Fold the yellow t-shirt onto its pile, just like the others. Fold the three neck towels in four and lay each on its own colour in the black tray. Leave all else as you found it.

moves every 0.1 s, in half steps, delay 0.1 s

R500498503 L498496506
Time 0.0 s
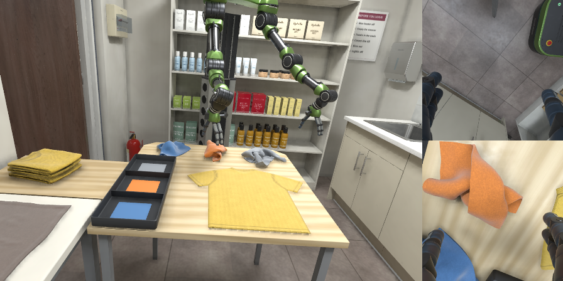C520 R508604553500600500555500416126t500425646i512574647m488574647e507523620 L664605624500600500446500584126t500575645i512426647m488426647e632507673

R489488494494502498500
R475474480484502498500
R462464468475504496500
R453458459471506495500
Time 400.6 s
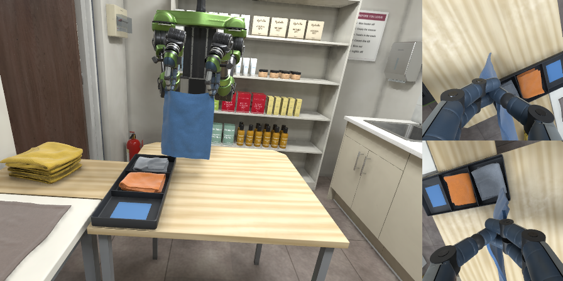C520 R458541525498598482513518598000t500496642i512499644m488502646e445554606 L504542521499598483455484412000t500504644i512501645m488496646e523553604

hold
hold
hold
hold
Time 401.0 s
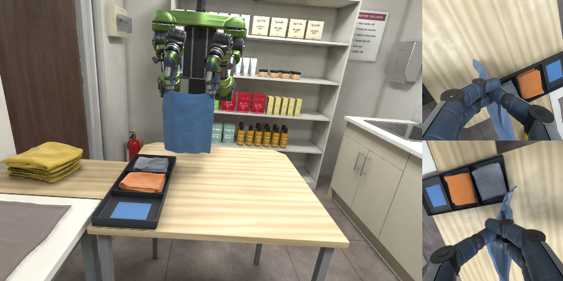C520 R458541525498598482513518597000t500496642i512499644m488502646e445554606 L504542520499598483455484412000t500504644i512501645m488496646e523553604

hold
hold
L500500503
hold
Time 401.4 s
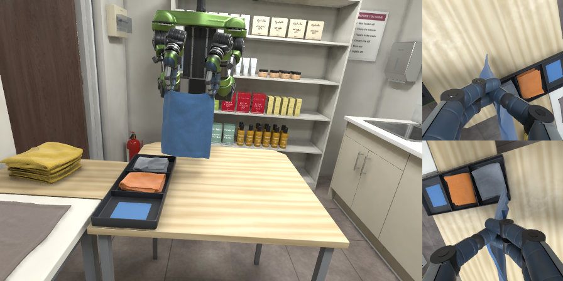C520 R458541525498598482513518597000t500496642i512499644m488502646e445554607 L504542521499598483455484412000t500504644i512501645m488496646e523553604

hold
hold
hold
hold
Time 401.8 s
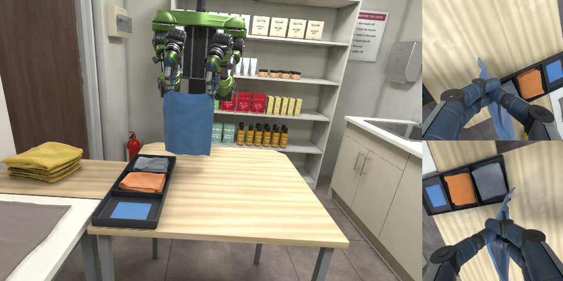C520 R458541525498598482513518597000t500496642i512499644m488502646e445554606 L504542521499598483455484412000t500504644i512501645m488496646e523553604

hold
hold
hold
hold
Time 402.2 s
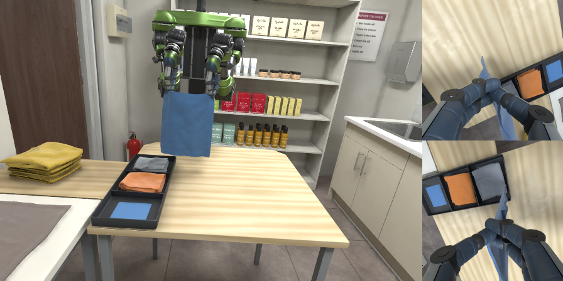C520 R458541525498598482513518597000t500496642i512499644m488502646e445554606 L504542521499598483455484412000t500504644i512501645m488496646e523553604

hold
hold
hold
hold
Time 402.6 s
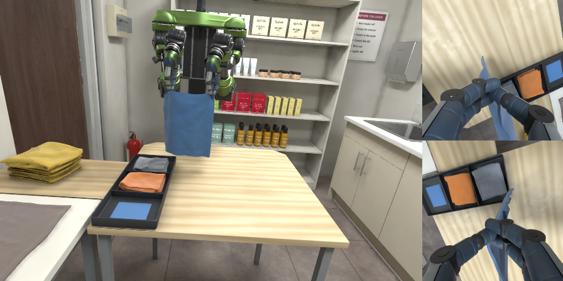C520 R458541525498598482513518597000t500496642i512499644m488502646e445554606 L504542521499598483455484412000t500504644i512501645m488496646e523553604

hold
hold
hold
hold
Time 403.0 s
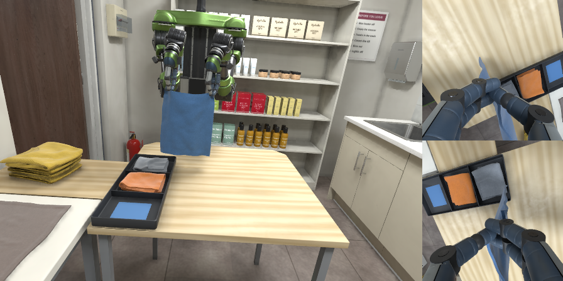C520 R458541525498598482513518597000t500496642i512499644m488502646e445554606 L504542521499598483455484412000t500504644i512501645m488496646e523553604

hold
hold
hold
hold
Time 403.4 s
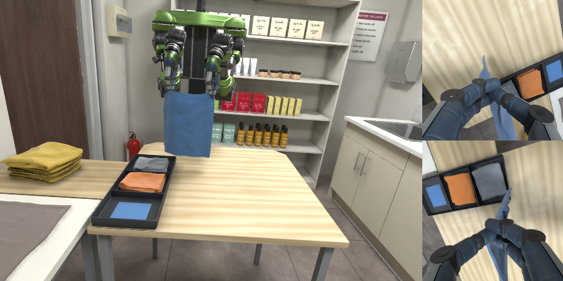C520 R458541525498598482513518597000t500496642i512499644m488502646e445554606 L504542521499598483455484412000t500504644i512501645m488496646e523553604

hold
hold
hold
hold
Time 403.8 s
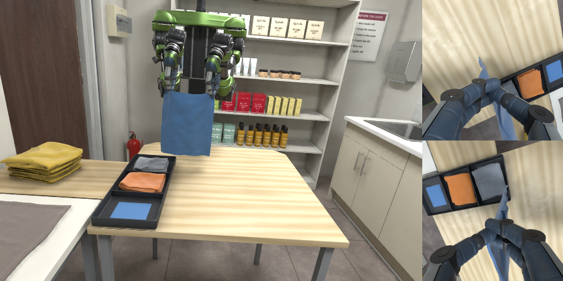C520 R458541525498598482513518597000t500496642i512499644m488502646e445554606 L504542521499598483455484412000t500504644i512501645m488496646e523553604

hold
hold
hold
hold
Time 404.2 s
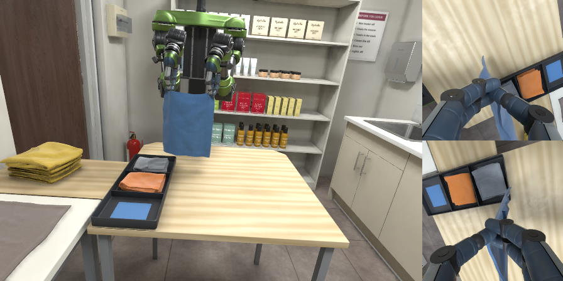C520 R458541525498598482513518597000t500496642i512499644m488502646e445554606 L504542521499598483455484412000t500504644i512501645m488496646e523553604

hold
hold
hold
hold
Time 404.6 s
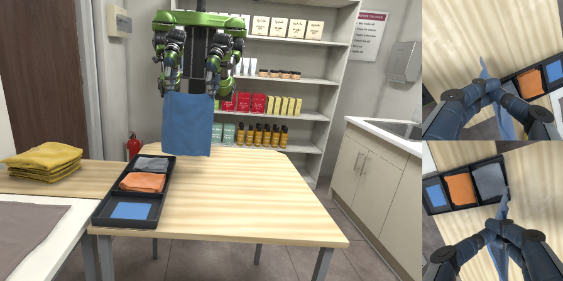C520 R458541525498598482513518597000t500496642i512499644m488502646e445554606 L504542521499598483455484412000t500504644i512501645m488496646e523553604

hold
hold
hold
hold
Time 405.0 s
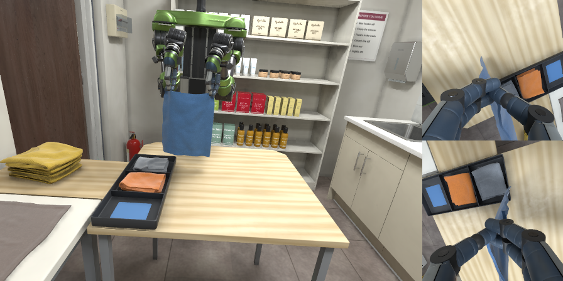C520 R458541525498598482513518597000t500496642i512499644m488502646e445554606 L504542521499598483455484412000t500504644i512501645m488496646e523553604

hold
hold
hold
hold
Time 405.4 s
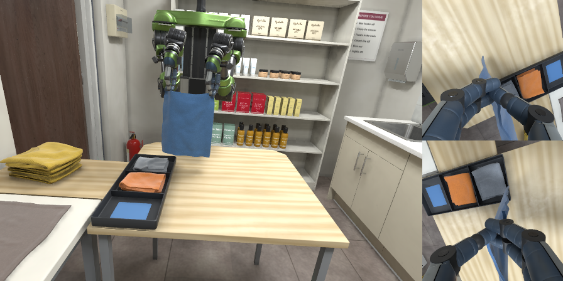C520 R458541525498598482513518597000t500496642i512499644m488502646e445554606 L504542521499598483455484412000t500504644i512501645m488496646e523553604

hold
hold
hold
hold
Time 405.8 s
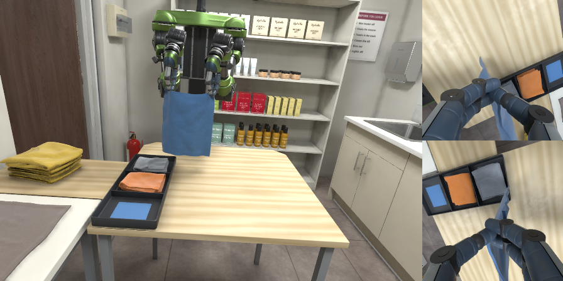C520 R458541525498598482513518597000t500496642i512499644m488502646e445554606 L504542521499598483455484412000t500504644i512501645m488496646e523553604

hold
B503502500
B511510500
R502500501 B522520500
B532529499
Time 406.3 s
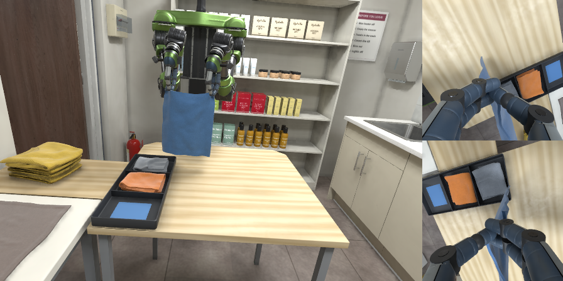C520 R458540524499598482513518597000t500496642i512499644m488502646e447554605 L504541520499598482455484412000t500504644i512501645m488496646e525553603

B540536499
B544540500
B544540500
B540536500
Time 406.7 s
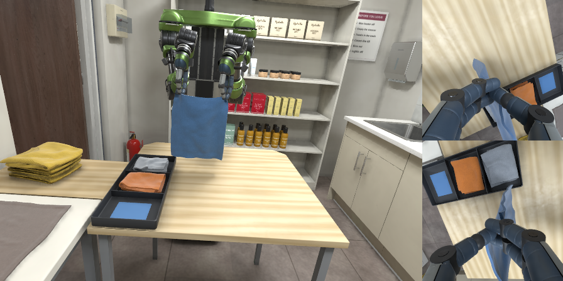C520 R474541507498598482514518597000t500496642i512499644m488502646e461554589 L520543503499598483455484412000t500504644i512501645m488496646e539553587

B533530499
B523521499
B511510500
hold
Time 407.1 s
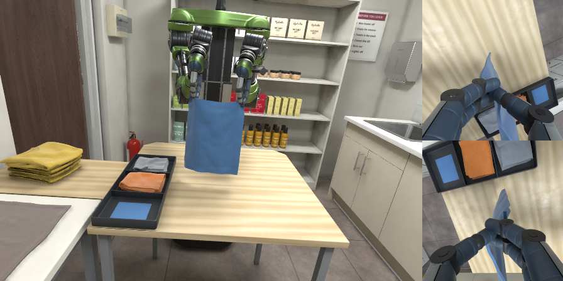C520 R487541493498598482514518597000t500496642i512499644m488502646e474555575 L533543488498599483454484412000t500504644i512501645m488496646e552553573

hold
hold
hold
hold
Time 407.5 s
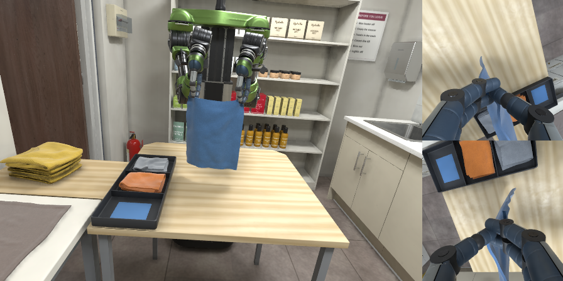C520 R486541494499598482514518597000t500496642i512499644m488502646e474555575 L532541490499598482454484412000t500504644i512501645m488496646e552553572

hold
hold
hold
hold
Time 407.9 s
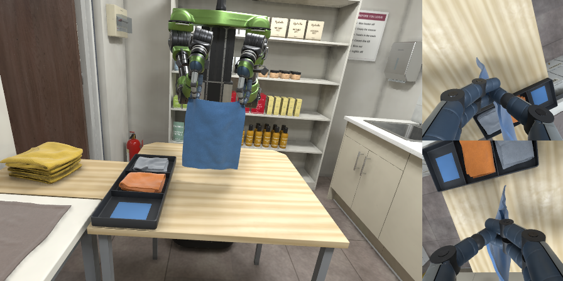C520 R487541492498598482514518597000t500496642i512499644m488502646e475555574 L533542488499598483455484412000t500504644i512501645m488496646e552553572

hold
hold
hold
hold
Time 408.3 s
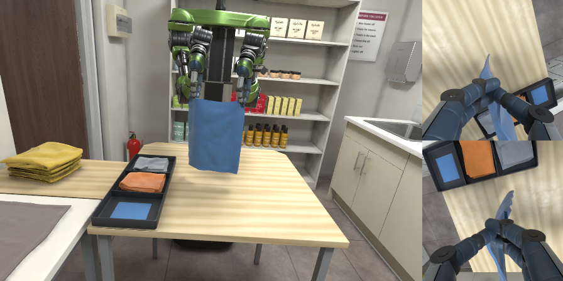C520 R487541493498598482514518597000t500496642i512499644m488502646e475555575 L533542489499598483455484412000t500504644i512501645m488496646e552553572

hold
hold
hold
hold
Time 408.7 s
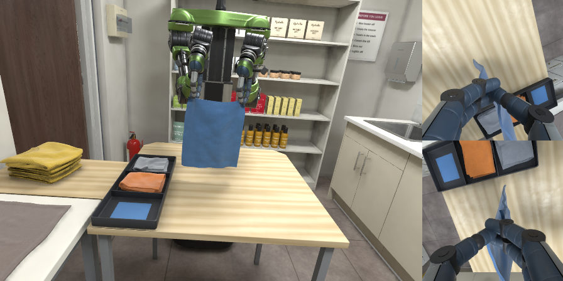C520 R487541493498598482514518597000t500496642i512499644m488502646e475555575 L533542488499598483455484412000t500504644i512501645m488496646e552553572

hold
hold
hold
hold
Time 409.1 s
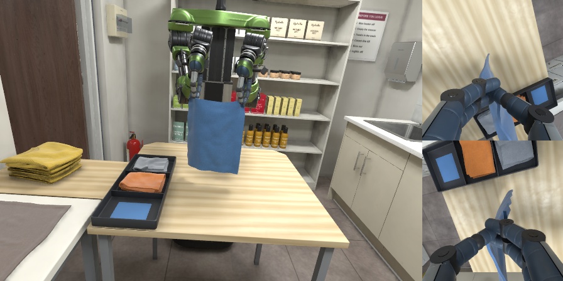C520 R487541493498598482514518597000t500496642i512499644m488502646e475555575 L533542488499598483455484412000t500504644i512501645m488496646e552553572

hold
hold
hold
hold
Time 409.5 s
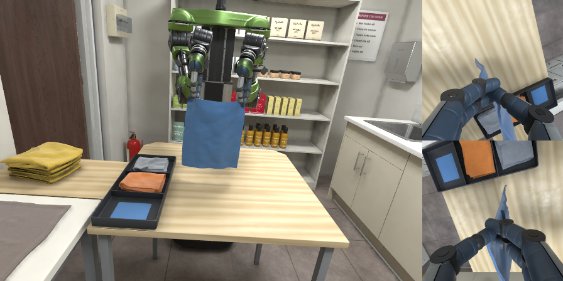C520 R487541493498598482514518597000t500496642i512499644m488502646e475555575 L533542489499598483455484412000t500504644i512501645m488496646e552553572

hold
hold
hold
hold
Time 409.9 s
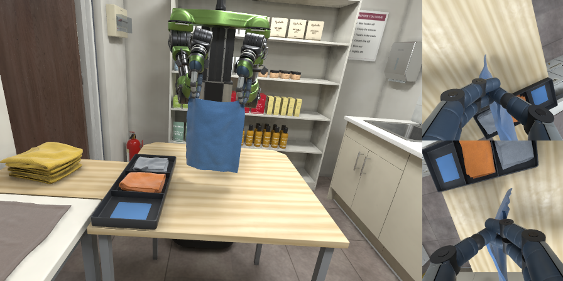C520 R487541493498598482514518597000t500496642i512499644m488502646e475555575 L533542488499598483455484412000t500504644i512501645m488496646e552553572

hold
hold
hold
hold
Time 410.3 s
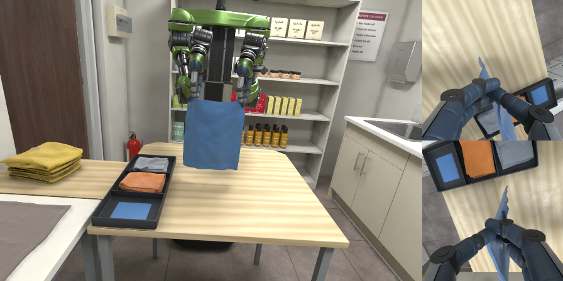C520 R487541493498598482514518597000t500496642i512499644m488502646e475555575 L533542489499598483455484412000t500504644i512501645m488496646e552553572

hold
hold
hold
hold
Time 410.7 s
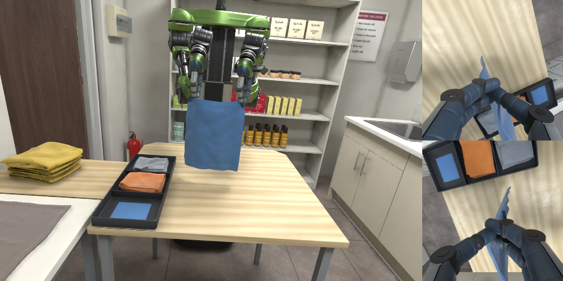C520 R487541493498598482514518597000t500496642i512499644m488502646e475555575 L533542488499598483455484412000t500504644i512501645m488496646e552553572

hold
hold
hold
hold
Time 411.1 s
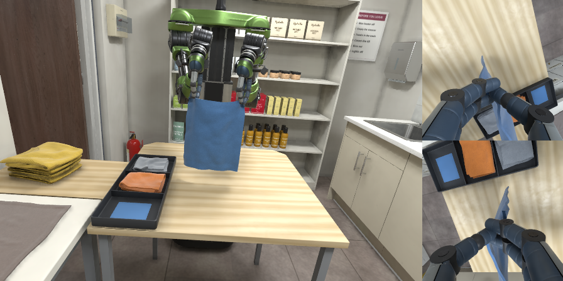C520 R487541493498598482514518597000t500496642i512499644m488502646e475555575 L533542488499598483455484412000t500504644i512501645m488496646e552553572

hold
hold
hold
hold
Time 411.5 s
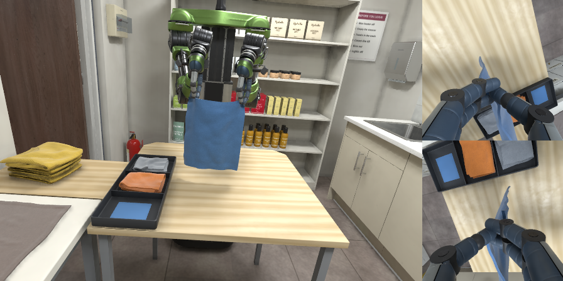C520 R487541493498598482514518597000t500496642i512499644m488502646e475555575 L533542488499598483455484412000t500504644i512501645m488496646e552553572

hold
hold
hold
hold
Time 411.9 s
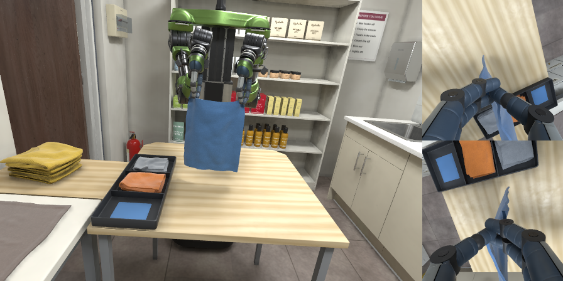C520 R487541493498598482514518597000t500496642i512499644m488502646e475555575 L533542488499598483455484412000t500504644i512501645m488496646e552553572

hold
hold
hold
hold
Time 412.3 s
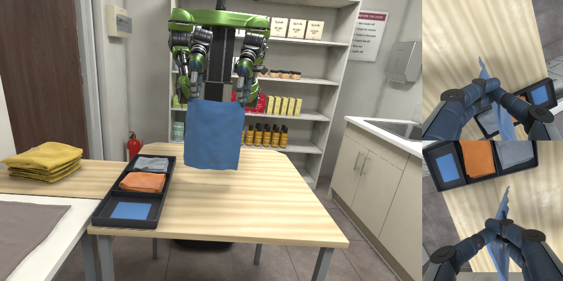C520 R487541493498598482514518597000t500496642i512499644m488502646e475555575 L533542489499598483455484412000t500504644i512501645m488496646e552553572

hold
hold
hold
hold
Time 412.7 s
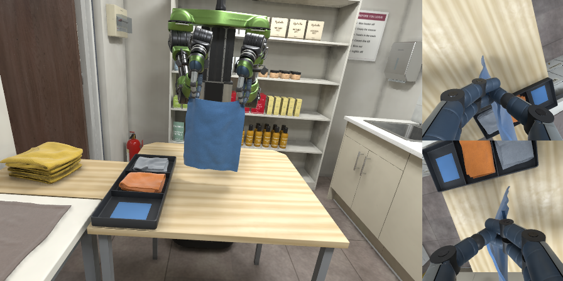C520 R487541493498598482514518597000t500496642i512499644m488502646e475555575 L533542488499598483455484412000t500504644i512501645m488496646e552553572

hold
hold
hold
hold
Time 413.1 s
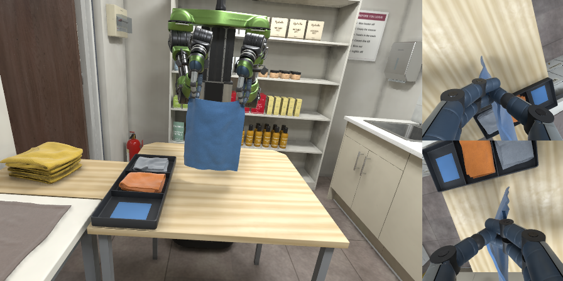C520 R487541493498598482514518597000t500496642i512499644m488502646e475555575 L533542488499598483455484412000t500504644i512501645m488496646e552553572

hold
hold
hold
hold
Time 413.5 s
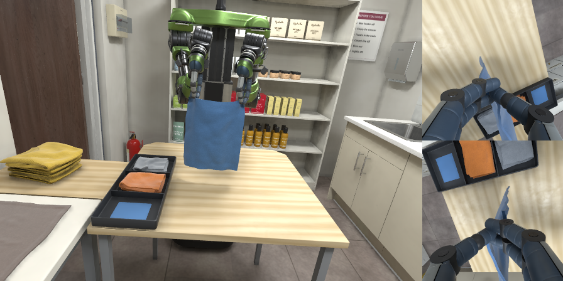C520 R487541493498598482514518597000t500496642i512499644m488502646e475555575 L533542488499598483455484412000t500504644i512501645m488496646e552553572

hold
hold
hold
hold
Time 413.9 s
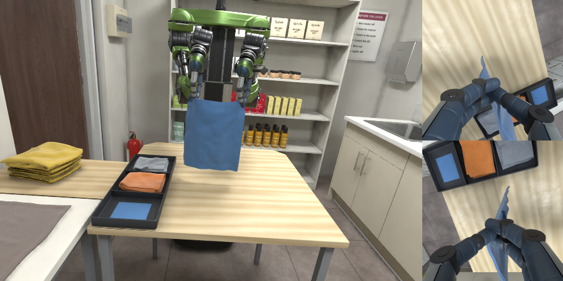C520 R487541493498598482514518597000t500496642i512499644m488502646e475555575 L533542488499598483455484412000t500504644i512501645m488496646e552553572

hold
hold
hold
hold
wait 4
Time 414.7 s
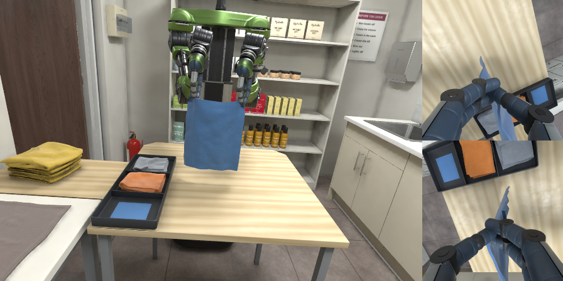C520 R487541493498598482514518597000t500496642i512499644m488502646e475555575 L533542488499598483455484412000t500504644i512501645m488496646e552553572

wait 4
R501516506 L498512506
R501536511503500500500 L498526509502500501500
R502550514 L499540512
R502554517504500501500 L501546516503498500500
R503548522 L502544524503500500500
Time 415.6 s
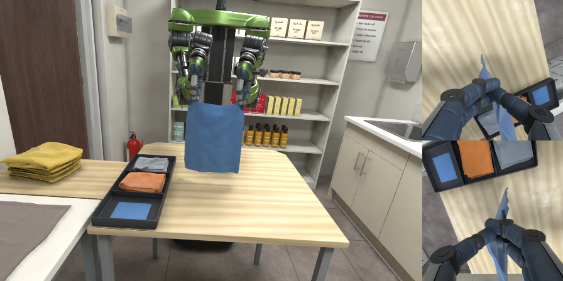C520 R487545494498599483514517598000t500496642i512499644m488502646e474557577 L533545489499599483455484412000t500504644i512501645m488496646e553555574

R503542532504498501500 L501538531503500500500
R501536538 L501538538504502501500
R501534541504500498500 L500536543506502499500
R500534543504500498500 L499538547
